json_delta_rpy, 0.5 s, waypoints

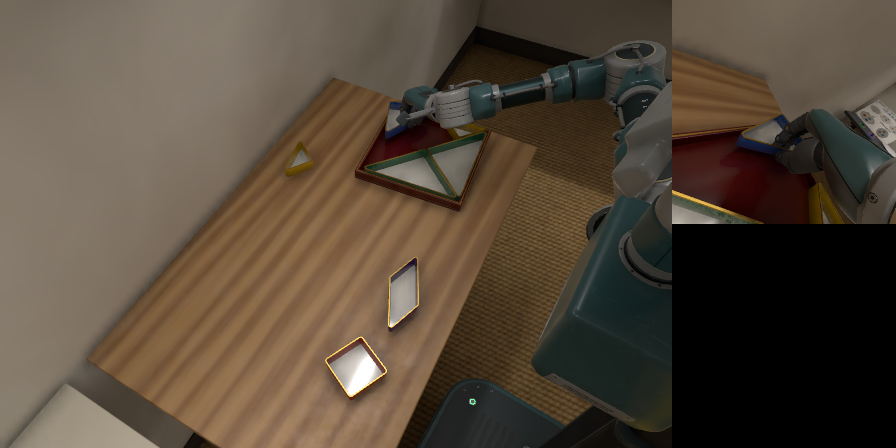R 561 -416 49, 21 -14 -97, 77 -59 25, 0, tips 14 41 124, 26 50 124, 9 56 126, -10 43 56, -22 42 51. Camera 167 436 908, 35 -47 -81, -83 -56 -3

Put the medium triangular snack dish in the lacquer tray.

{"arm": {"position": {"x": 3.5, "y": -1.5, "z": -11.9}, "thumb": {"thumb_x": 9.6, "thumb_y": 30.3, "thumb_z": -15.3}, "index": {"index_x": -6.2, "index_y": -12.6, "index_z": -6.1}, "middle": {"middle_x": -3.3, "middle_y": -15.9, "middle_z": -9.0}, "ring": {"ring_x": -0.3, "ring_y": -0.6, "ring_z": -0.2}, "little": {"little_x": 0.4, "little_y": 0.0, "little_z": -0.1}}}
